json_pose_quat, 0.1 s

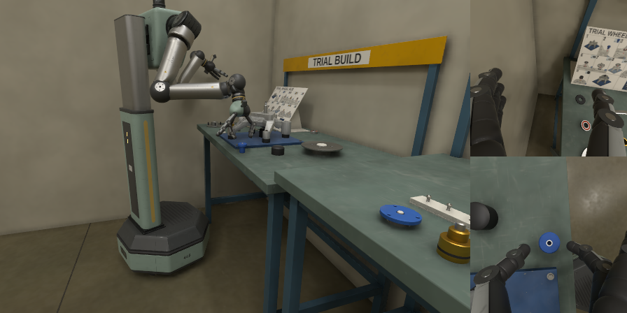R 117 -592 859, -14 -33 -93, -92 38 1, 54, tips 0 -37 145, 23 103 129, 0 35 147, -23 103 129. L 610 190 1118, 81 -26 -53, -30 -95 1, 126, tips 0 76 145, 23 -74 147, 0 -74 147, -23 -74 147. Base. Camera -641 -1437 1088, 62 73 -28, 76 -65 1
{"right": {"position": [0.117, -0.592, 0.859], "rotation": [0.155, 0.546, -0.817, 0.100], "gripper": 0.054, "thumb": [0.000, -0.037, 0.145], "index": [0.023, 0.103, 0.129], "middle": [0.000, 0.035, 0.147], "ring": [-0.023, 0.103, 0.129]}, "left": {"position": [0.610, 0.190, 1.118], "rotation": [0.077, 0.865, -0.131, 0.479], "gripper": 0.126, "thumb": [0.000, 0.076, 0.145], "index": [0.023, -0.074, 0.147], "middle": [0.000, -0.074, 0.147], "ring": [-0.023, -0.074, 0.147]}, "base": [0.000, 0.000, 0.000]}

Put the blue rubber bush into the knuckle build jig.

{"right": {"position": [0.118, -0.595, 0.849], "rotation": [0.156, 0.546, -0.817, 0.101], "gripper": 0.053, "thumb": [0.000, -0.036, 0.145]}, "left": {"rotation": [0.077, 0.864, -0.131, 0.479]}}
